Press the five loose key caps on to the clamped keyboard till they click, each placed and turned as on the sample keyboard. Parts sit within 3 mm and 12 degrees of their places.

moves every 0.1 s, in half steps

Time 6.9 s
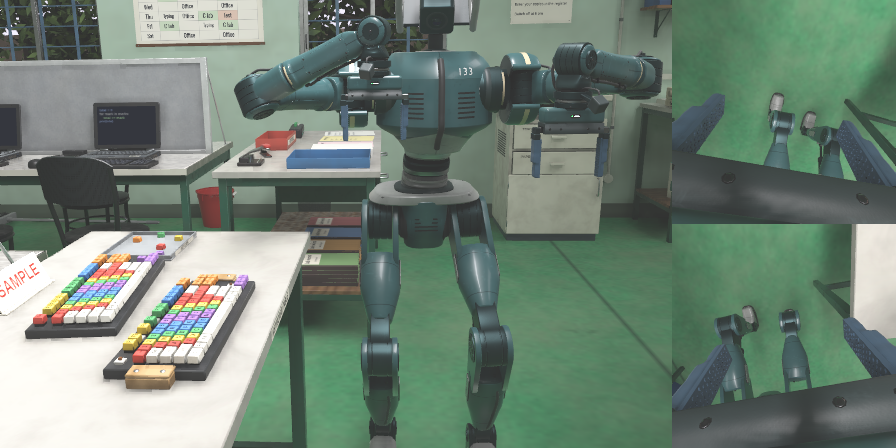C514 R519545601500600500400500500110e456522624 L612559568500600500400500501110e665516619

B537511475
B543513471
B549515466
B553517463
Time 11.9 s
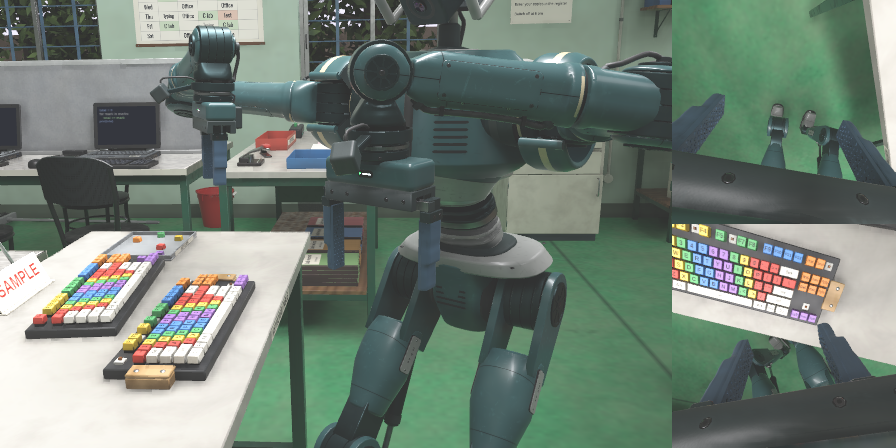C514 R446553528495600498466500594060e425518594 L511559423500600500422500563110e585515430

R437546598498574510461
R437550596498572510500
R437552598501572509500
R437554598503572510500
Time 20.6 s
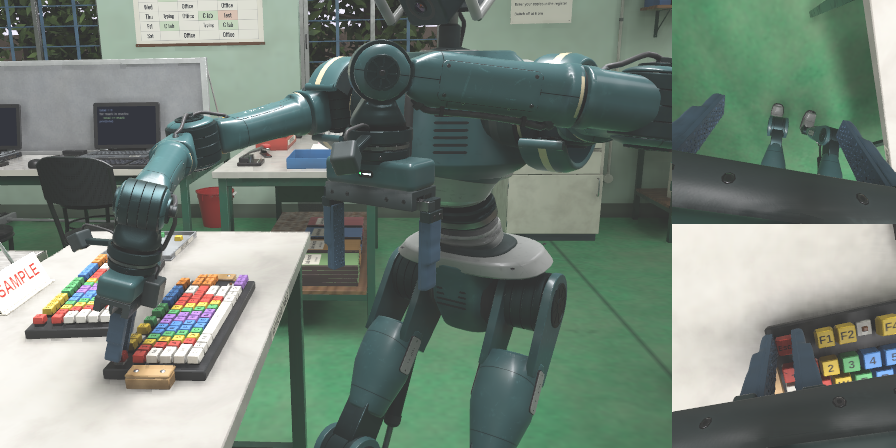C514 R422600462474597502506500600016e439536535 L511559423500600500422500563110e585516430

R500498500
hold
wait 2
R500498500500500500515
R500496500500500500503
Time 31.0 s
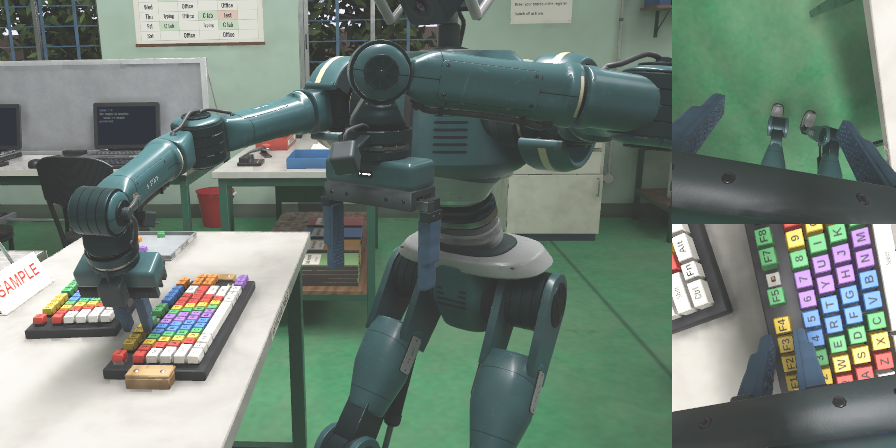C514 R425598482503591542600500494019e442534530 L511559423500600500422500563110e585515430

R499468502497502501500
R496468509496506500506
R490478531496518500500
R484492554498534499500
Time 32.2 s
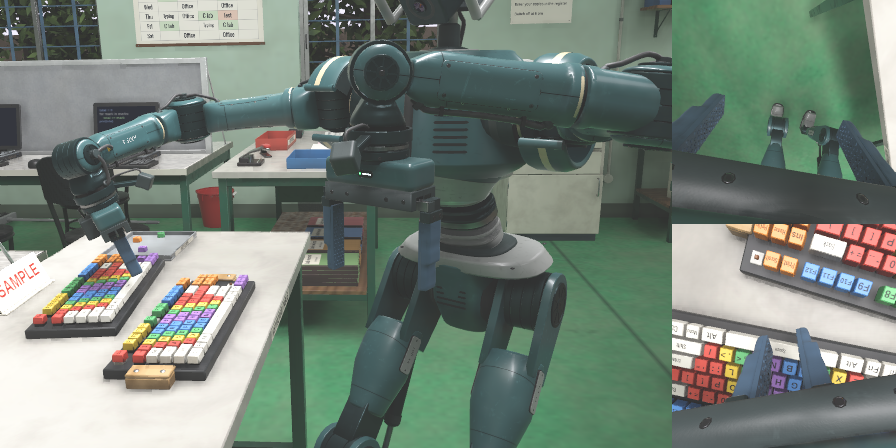C514 R409592534532594513537500407025e425531590 L511559423500600500422500563110e585515430

R463502623499576504500
R464500621499576504500
R463500623500576504500
R464500621501574503500
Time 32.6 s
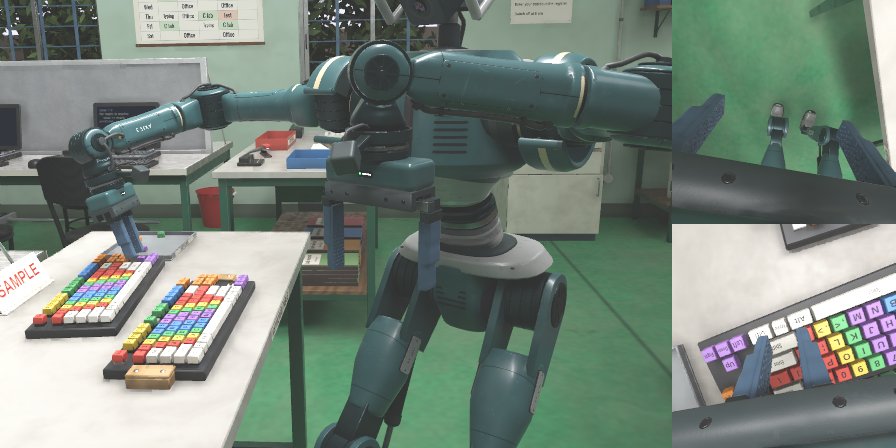C514 R403592557531595496489500401025e433527616 L511559423500600500422500563110e585515430

R464502621501574503500
R462502622501576503500
R463500623503576503500
R463500623504576501500e551484556
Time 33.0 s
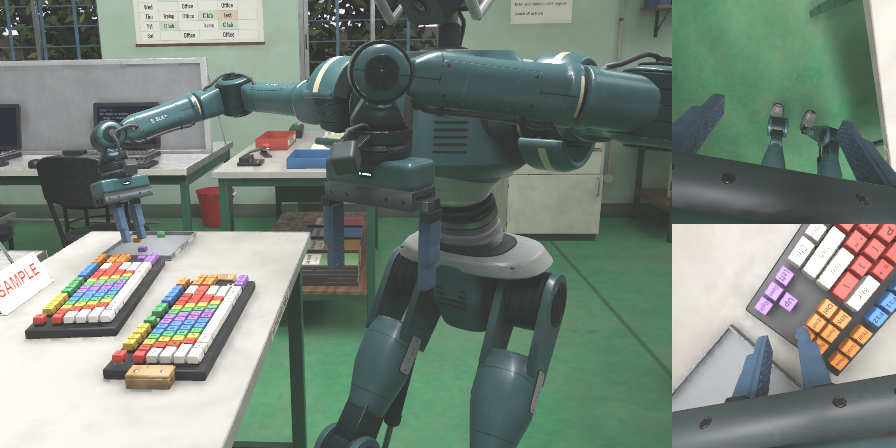C514 R395593582522596482438500422025e444522632 L511559423500600500422500563110e585515430

R464500621502574501500e547492546
R462502620502574501500
R465502619504574501500
R466502617502572501500
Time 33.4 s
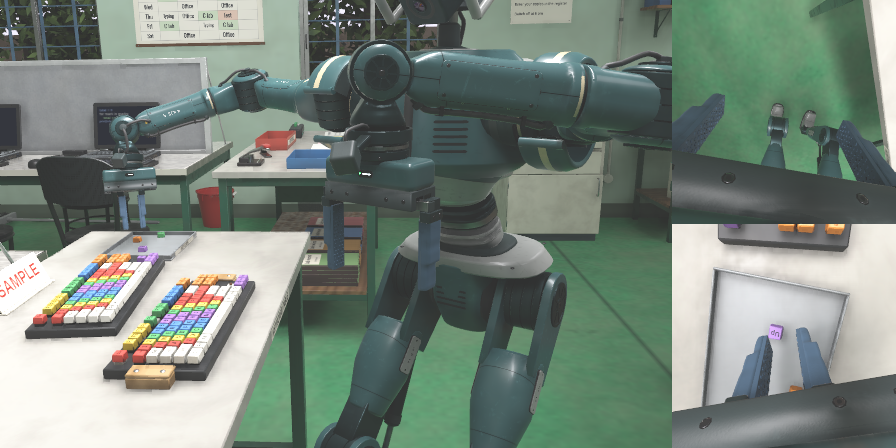C514 R387593611507596475404500473025e452520639 L511559423500600500422500563110e585515430

R469512602502562501500
R475524582502550501500
R485528550500532500500
R492524527500518500500
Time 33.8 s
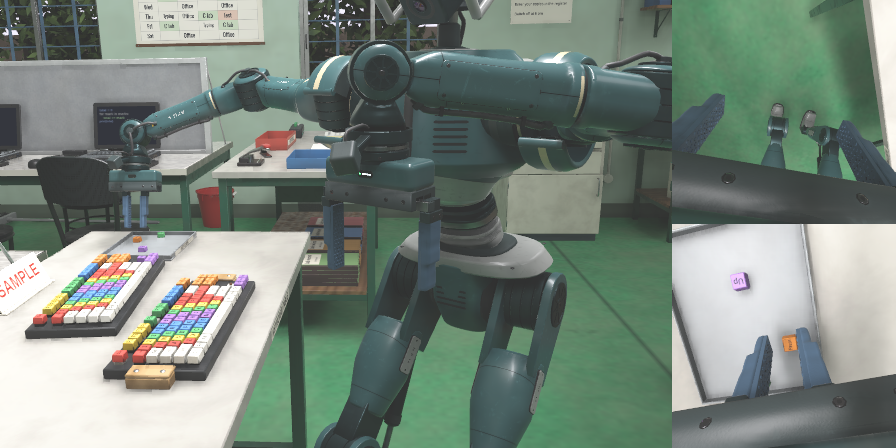C514 R382597626499596473400500505025e454519640 L511559423500600500422500563110e585515430

R496514511
hold
hold
hold
hold
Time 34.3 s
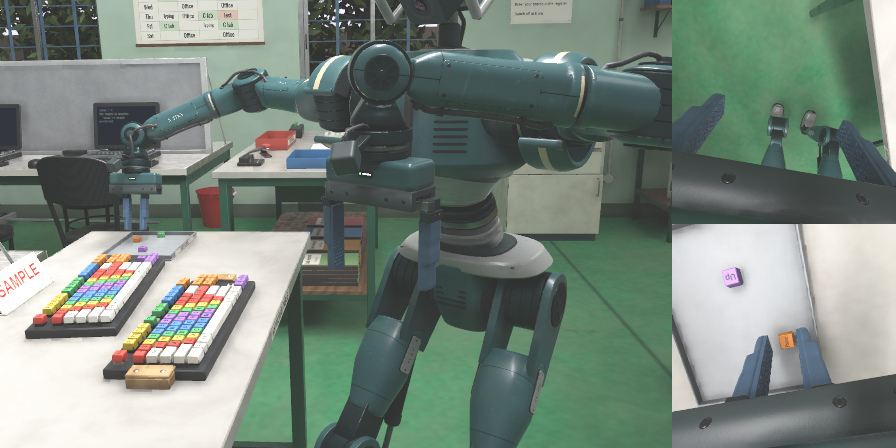C514 R382598627498597474400500506025e453520640 L511559423500600500422500563110e585515430

R500514500
R500526500500502500500
R500530500
R500526500
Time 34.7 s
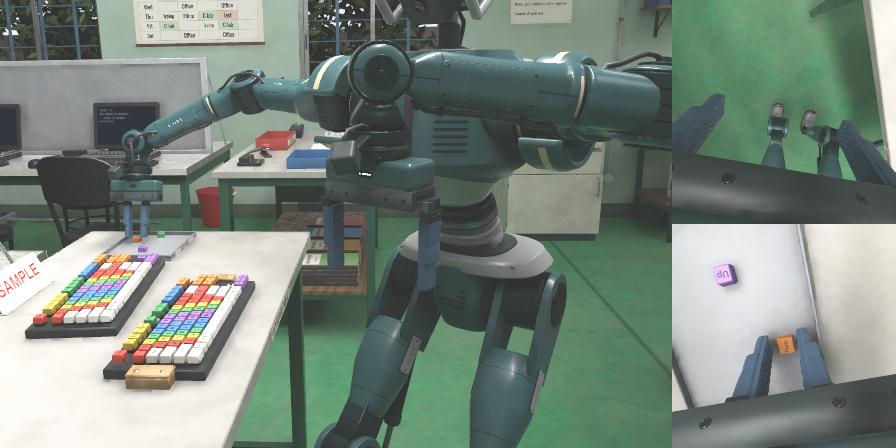C514 R382603627498597474400500507025e452520639 L511559423500600500422500563110e585515430

R500516500
R500506500500500500486
R500502500
hold
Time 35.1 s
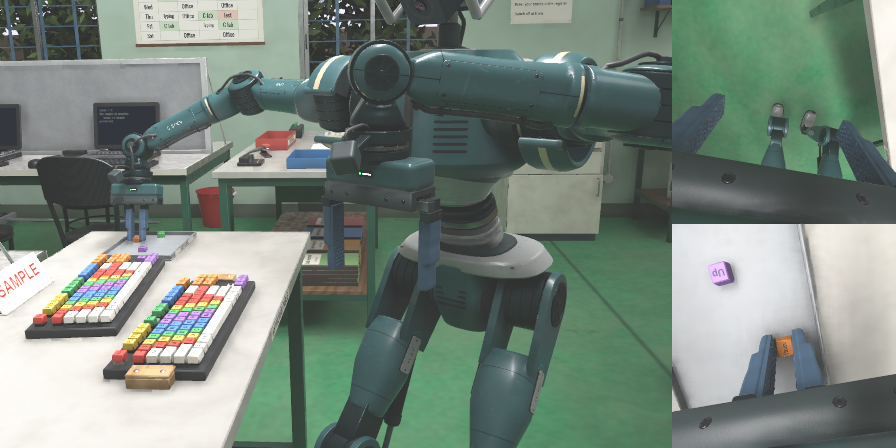C514 R382605627498597474400500507017e451521638 L511559423500600500422500563110e585515430

hold
R500498500
R500486500
R500472500e514498509
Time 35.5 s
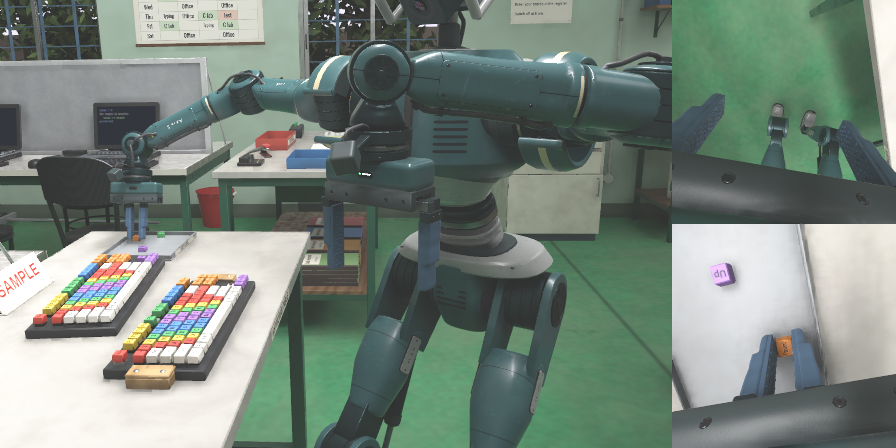C514 R382603627498597474400500507016e451520639 L511559423500600500422500563110e585515430

R503454497500496500500e517494513
R506444490500488500500e517492513
R514456475500472500500e510494508
R522474459500456500500
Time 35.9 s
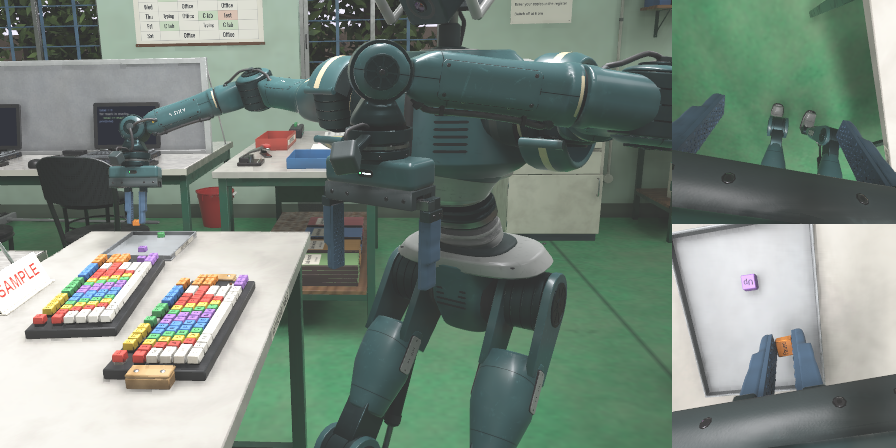C514 R384593624502597474400500493016e455519641 L511559423500600500422500563110e585515430

R533490442500438500500
R539498431500426500500
R541500426500420500500
R542500424500418500500
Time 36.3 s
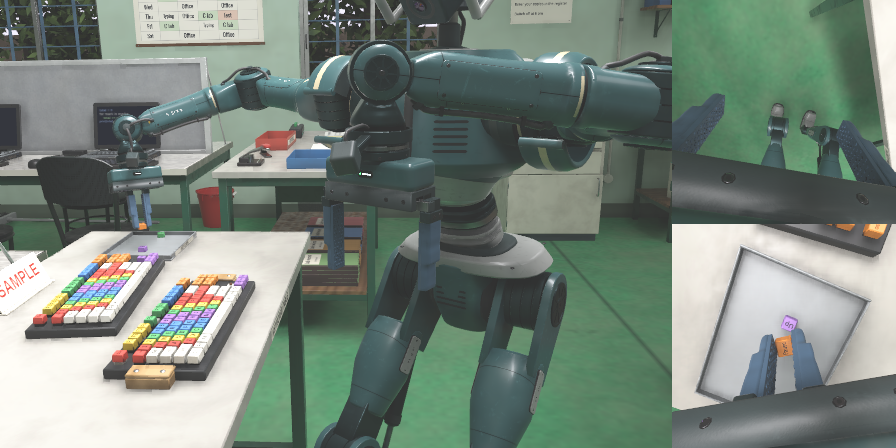C514 R392593609515597479418500442016e454519640 L511559423500600500422500563110e585515430

R542500424500420500500e485506488
R542500424500418500500e480510484
R541500426500420500500e479512483
R543500427500420500500
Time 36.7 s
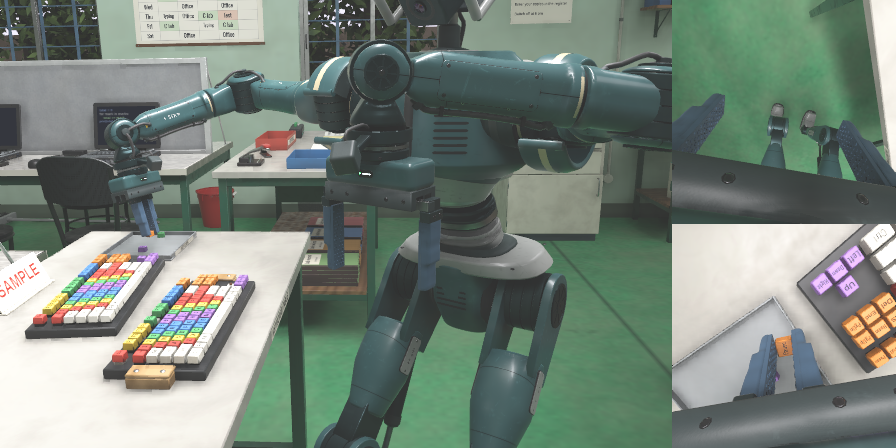C514 R401593593524597491465500406016e450520637 L511559423500600500422500563110e585516430

R542500424500418500500
R542500424500420500500
R542500424500420500500
R543500427500420500500
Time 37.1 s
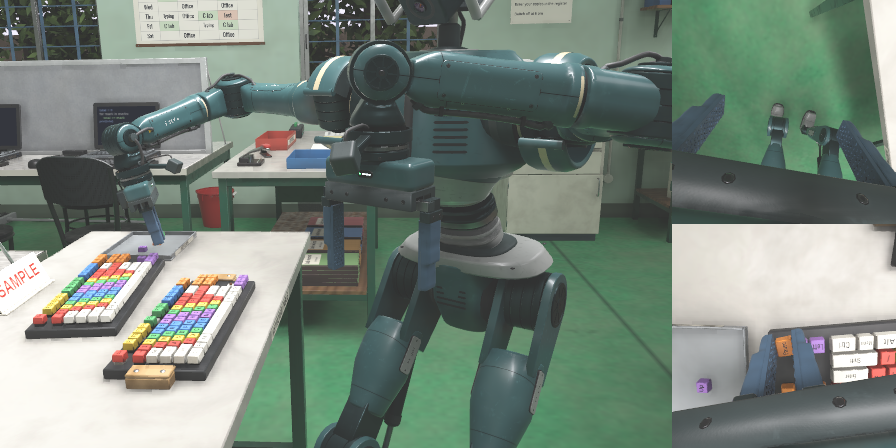C514 R410593577525597506525500403016e443522631 L511559423500600500422500563110e585515430

R543500427500420500500
R541500426500420500500
R542500424500420500500
R542500424500420500500
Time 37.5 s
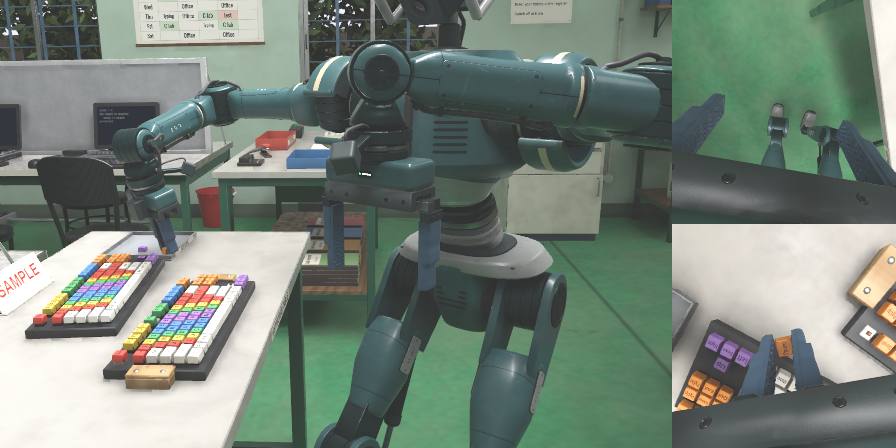C514 R419593561517597519575500434016e436526621 L511559423500600500422500563110e585515430

R543500427500420500500
R542502430500424500500
R535506436500432500500e473508442
R528512449500446500500e480510447
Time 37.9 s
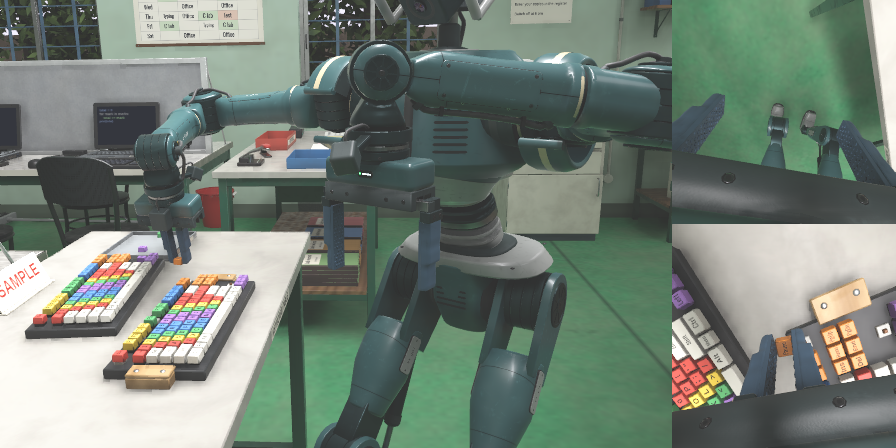C514 R427594547505597525598500481016e430529609 L511559423500600500422500563110e585515430

R519514467500466500500e488508465
R510516485500482500500
R503508493
R501504498500498500500
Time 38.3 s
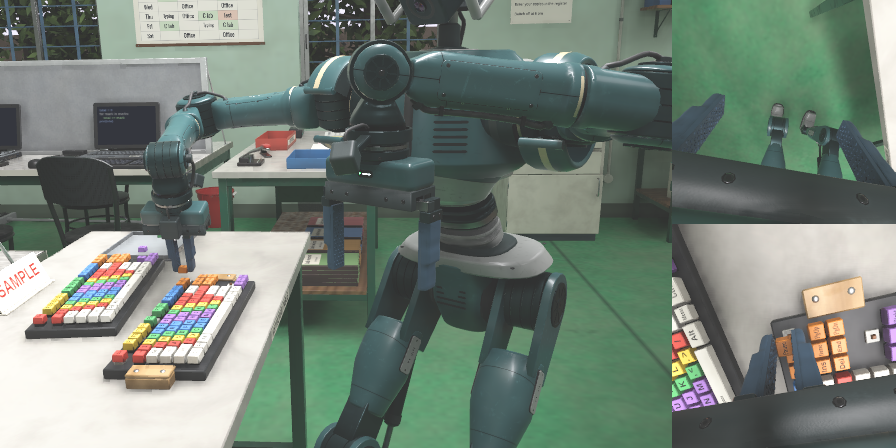C514 R429596544502597526600500493016e428530604 L511559423500600500422500563110e585515430

hold
hold
R505506504
R509514505500498500500
R507518505
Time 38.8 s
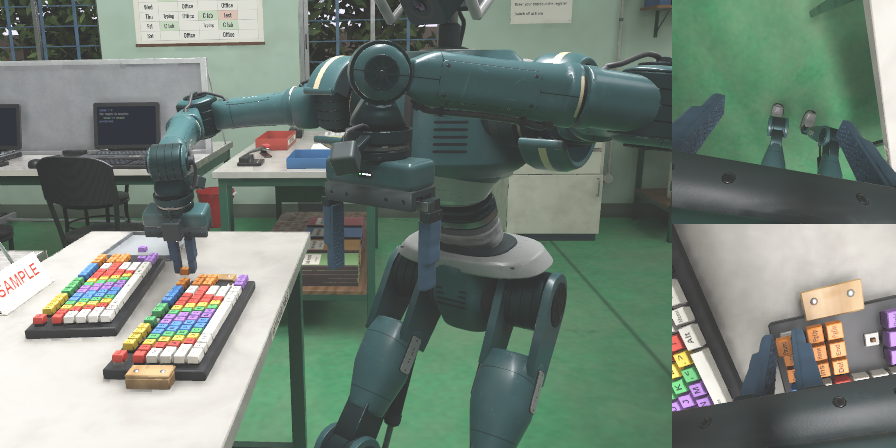C514 R430597544501597526600500494016e428531604 L511559423500600500422500563110e585515430

R502516501
R500516500
R500514500
R500512500
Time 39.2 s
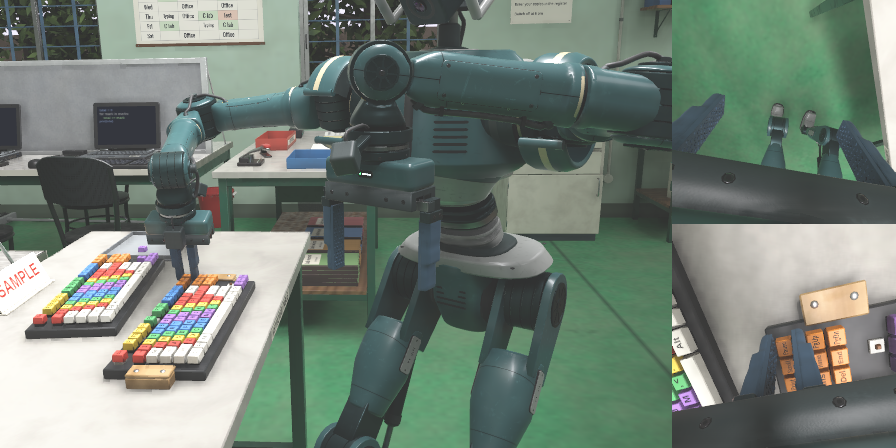C514 R430601545501596526600500494016e428532604 L511559423500600500422500563110e585515430

R499510497
hold
hold
R499504497
R499500497
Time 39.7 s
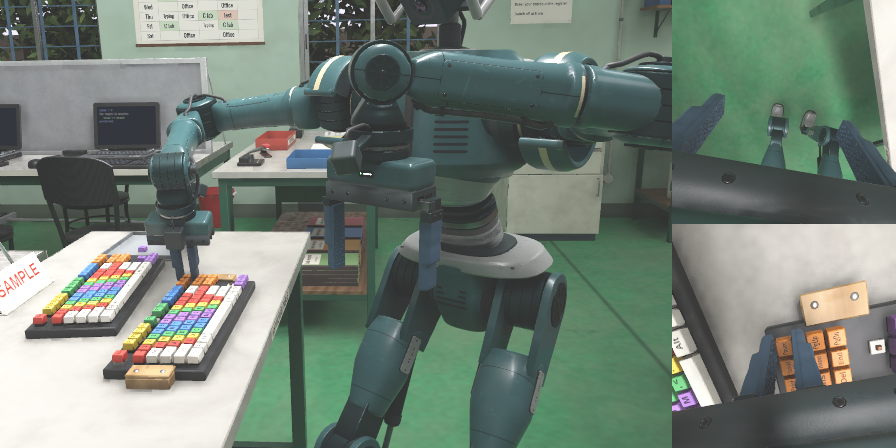C514 R430601545501596527600500494016e428532603 L512559423500600500422500563110e585515430

hold
hold
R499498497498500499515
hold
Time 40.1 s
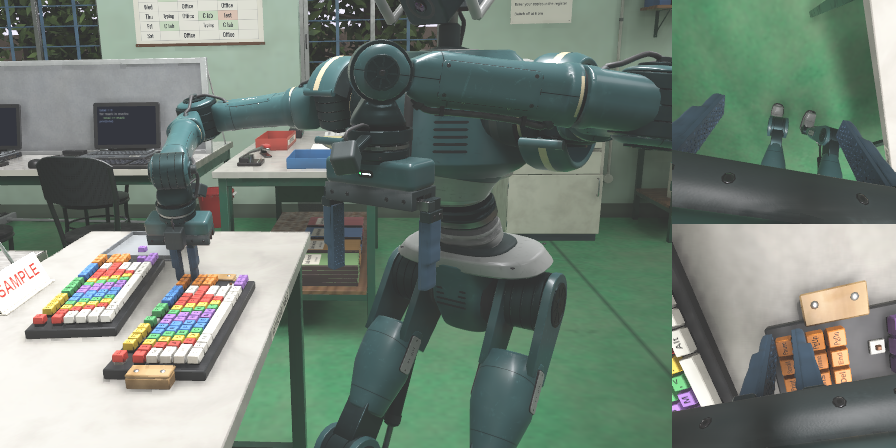C514 R430601545501596526600500495020e428532603 L511559423500600500422500563110e585515430

R500492500
R509482499498500499491
R509466499
R506454502
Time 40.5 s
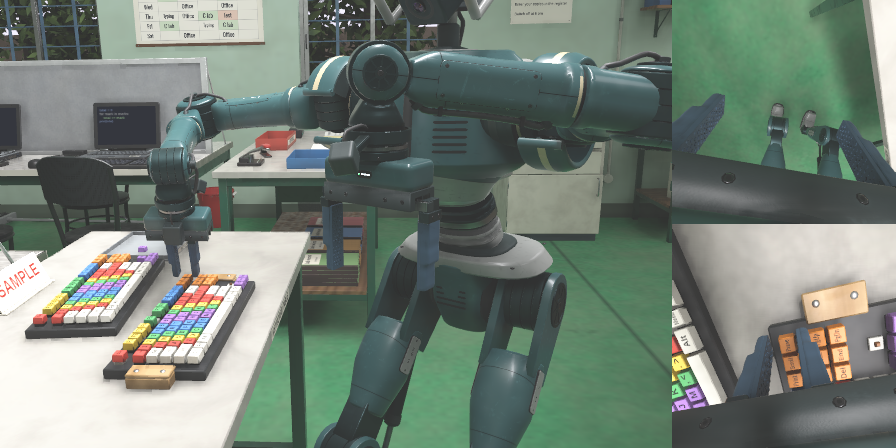C514 R430597545501597525600501494020e428531604 L511559423500600500422500563110e585515430

R490464520501500498505
R476484540
R460496564
R447500589
